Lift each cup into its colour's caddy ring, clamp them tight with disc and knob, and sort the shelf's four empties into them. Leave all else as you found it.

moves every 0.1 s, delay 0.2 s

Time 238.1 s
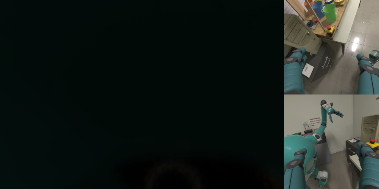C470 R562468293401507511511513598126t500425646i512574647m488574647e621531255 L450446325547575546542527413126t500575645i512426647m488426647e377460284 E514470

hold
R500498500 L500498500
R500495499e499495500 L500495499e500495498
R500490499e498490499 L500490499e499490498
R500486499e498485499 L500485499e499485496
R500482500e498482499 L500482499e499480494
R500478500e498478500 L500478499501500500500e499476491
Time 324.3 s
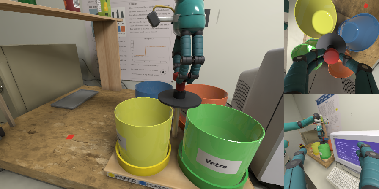C523 R604493232455507589589514544126t500425646i512574647m488574647e582539152 L525517321502600501516499599032t500526645i512477646m488476646e450468318 E530523

L500500499501555500500
L500500499501555500500
L500500499501555501500
L500500499501555501500
L499500499501555500500
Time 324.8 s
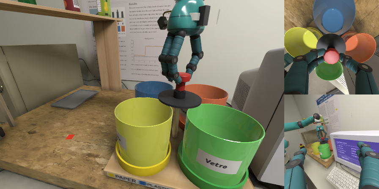C523 R604493232455507589589514544126t500425646i512574647m488574647e582539152 L525517321502600501593498537032t500526645i512477646m488476646e450468318 E530523

L499500499501555500500
L499500499501555500500
L499500499501555500500t500478492m500515496
L499500499501555500500
L499500499501555501500
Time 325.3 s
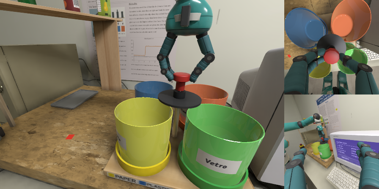C523 R604493232455507589589514544126t500425646i512574647m488574647e582539152 L525517321502600501579499439032t500526645i512477646m488476646e450468318 E530523

L499500500501555501500
L499500500501555501500
L498500500500555500500
L499500500500555500500
L499500501501555501500
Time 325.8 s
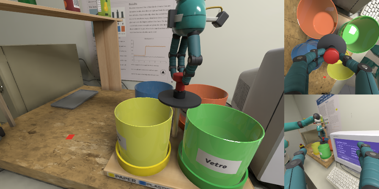C523 R604493232455507589589514544126t500425646i512574647m488574647e582539153 L525517320502600501488501401032t500525645i512476646m488476646e450468318 E530523

L499500501501555501500
L499500501501554500500t500486496i500510497m500511497
L499500501501555500500t500497499i500502499m500503499
L500500500501548500500t500501500i500499500m500499500
L500500500500527501500t500502500i500498500m500498500
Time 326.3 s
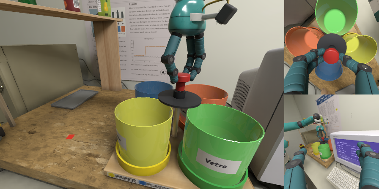C523 R604493232455507589589514544126t500425646i512574647m488574647e582539153 L525517320502600501408503460033t500526645i512476646m488475646e449467318 E530523

L500500500500509500500t500503500i500497500m500497500
Lt500505500i500494500m500494500
Lt500508500i500492500m500493500
Lt500505500i500494500
hold
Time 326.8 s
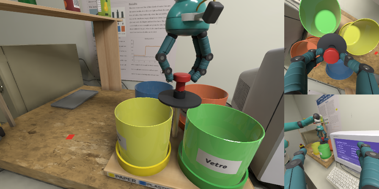C523 R604493232455507589589514544126t500425646i512574647m488574647e582539153 L525517320503600501401503483046t500532645i512469647m488469647e449467318 E530523

L500500500500490500500
L500500500500468500500
L500500500499451500500
L500500500499446500500
L500500500499445499500
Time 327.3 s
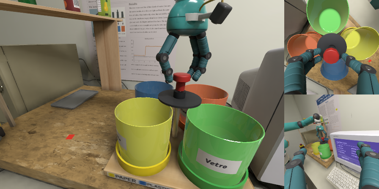C523 R604493232455507589589514544126t500425646i512574647m488574647e582539153 L525517320502600501417502444051t500534645i512466646m488466647e450468318 E530523

L500500500499445499500
L500500500499445500500
L500500500499445500500
L500500500500445499500
L500500500500445499500
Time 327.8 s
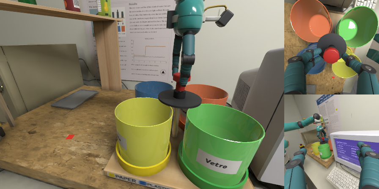C523 R604493232455507589589514544126t500425646i512574647m488574647e582539153 L525517320502600500505500400051t500534645i512466646m488466647e450468318 E530523

L500499500499446500500e500496499
L500499500499445500500
L501500500499445499500
L500502500499445499500
L500500501499445500500
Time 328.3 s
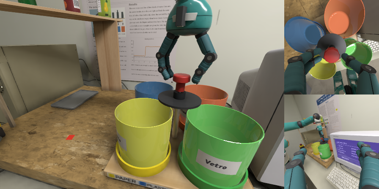C523 R604494232455507589589514544126t500425646i512574647m488574647e582539153 L525517320502600501589498454051t500534645i512466646m488466647e450468318 E530523

L500499500499445500500
L500500500499446500500
L500500500500446500500
L500500500500445500500
L500500500499445499500
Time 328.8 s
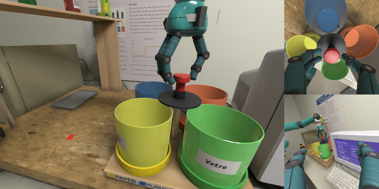C523 R604494232455507589589514544126t500425646i512574647m488574647e582539153 L525517321502600501585498553051t500534645i512466646m488466647e450468318 E530523

L500500500499445499500
L500500500499445500500
L500499500499445500500
L500499500499445499500
L500500500500446499500
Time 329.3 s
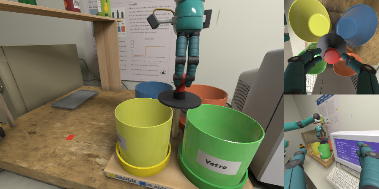C523 R604494232455507589589514544126t500425646i512574647m488574647e582539153 L525517321502600501498499600051t500534645i512466646m488466647e450468318 E530523

L500500500499445500500
L500500500499445500500t500493500i500507500m500507500
L500500500499445499500t500489500i500512500m500512500
L500500499499455499500t500489500i500512500m500512500
L500500500500477500500t500499500i500501500m500501500
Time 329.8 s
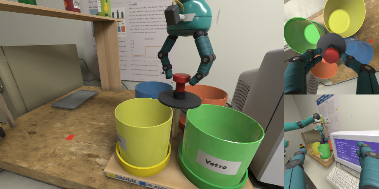C523 R604494232455507589589514544126t500425646i512574647m488574647e582539153 L525517321502600501413502549040t500529645i512472647m488472647e450469318 E530523

Lt500494498i500503499m500503499
Lt500485494i500509496m500510496
Lt500480492i500514495m500515495
Lt500481493
Lt500479493i500515496m500516495
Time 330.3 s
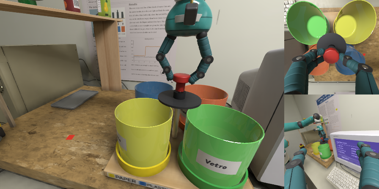C523 R604494232455507589589514544126t500425646i512574647m488574647e582539153 L525517321502600501405502531032t500525644i512476646m488476646e450469318 E530523

hold
L500499500500502500500
L501500500500521500500
L501500499500542500500
L500500499500552500500
L500500499501555501500
L500500499501556501500
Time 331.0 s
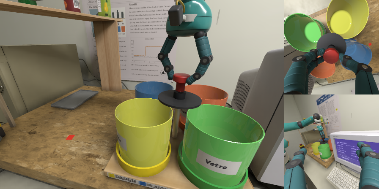C523 R604494232455507589589514544126t500425646i512574647m488574647e582539152 L525517321503600501432501574032t500525645i512476646m488476646e450469318 E530523

L500500499501555501500
L500500499501555500500
L500500499501555500500
L500500499501555501500
L500500499501555501500
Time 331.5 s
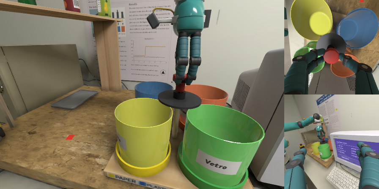C523 R604494232455507589589514544126t500425646i512574647m488574647e582539152 L525517321503600501529498596032t500526645i512477646m488476646e449468318 E530523

L499500499501556501500
L499500499501556500500
L499500499501555500500
L499500499501555501500
L499500499501555501500
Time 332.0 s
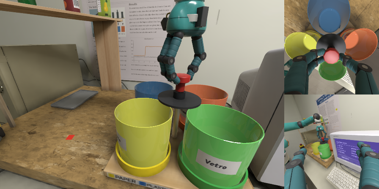C523 R604494232455507589589514544126t500425646i512574647m488574647e582539152 L525517321502600501597497524032t500526645i512477646m488476646e450468318 E530523

L499500499501555500500
L499500500501555500500
L499500500501555501500
L499500500501555501500
L499500500501555500500
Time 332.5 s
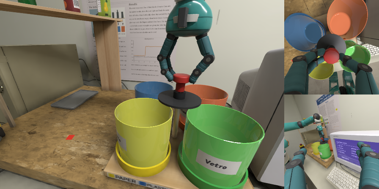C523 R604494232455507589589514544126t500425646i512574647m488574647e582539153 L525517321502600501570499428032t500526645i512477646m488476646e450468318 E530523

L499500500501555500500
L499500500501555501500
L499500500501555501500
L499500500501555501500
L499500501501555500500
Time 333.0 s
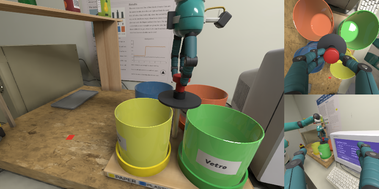C523 R604494232455507589589514544126t500425646i512574647m488574647e582539153 L525517320502600501474501403032t500525645i512476646m488476646e450468318 E530523

L500500501501555500500t500483494i500512496m500512496
L500500501501555501500t500493498i500505499m500505499
L500500500501552501500t500501500i500499500m500499500
L500500500500534500500t500502500i500498500m500498500
L500500500500513500500t500503500i500497500m500497500
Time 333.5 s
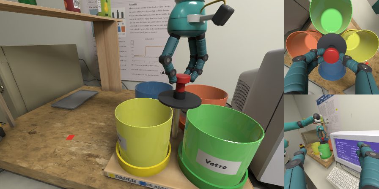C523 R604494232455507589589514544126t500425646i512574647m488574647e582539153 L525517320502600501404502472034t500526645i512475646m488475646e450468318 E530523

Lt500504500i500496500m500496500
Lt500507500i500493500m500493500
hold
hold
L500500500500477499500i500498500
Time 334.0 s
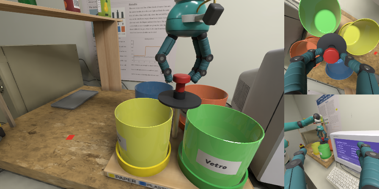C523 R604494232455507589589514544126t500425646i512574647m488574647e582539153 L525517320502600501402502483048t500534645i512468646m488468646e450468318 E530523

L500500500499454499500
L500500500499446500500
L500500500499445500500
L500500500500445499500
L500500500500445499500
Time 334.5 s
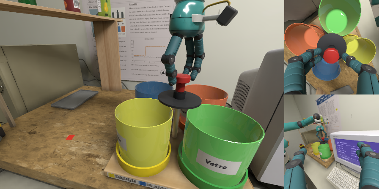C523 R604494232455507589589514544126t500425646i512574647m488574647e582539153 L525517320502600501440502420051t500535645i512467646m488467646e450468318 E530523

L500500500499445500500
L500500500499445500500
L500500500499445499500
L500500500499446499500
L500500500499446499500
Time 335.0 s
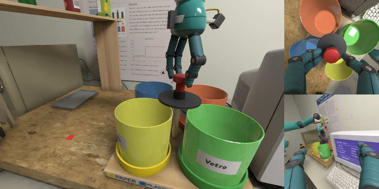C523 R604494232455507589589514544126t500425646i512574647m488574647e582539153 L525517320502600501538500408051t500535645i512467646m488467646e450468318 E530523

L500500500499445500500
L500500500499445500500
L501500500500445500500
L500500500500445500500e500497500
L500500500499445499500
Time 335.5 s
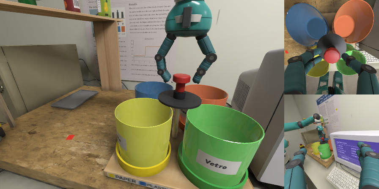C523 R604494232455507589589514544126t500425646i512574647m488574647e582539153 L525517321502600501599498485051t500535645i512467646m488467646e450469318 E530523

L500500500499445499500
L500500500499445500500
L500500500499445500500
L500500500499445499500
L500500500499446499500
